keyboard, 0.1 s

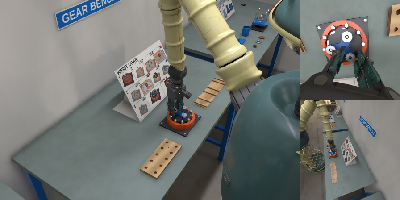R 123 933 1103, 0 100 1, -85 1 -52, 35. Base. Camera 1019, 0 62 78, 100 1 0

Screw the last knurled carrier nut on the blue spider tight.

> q6
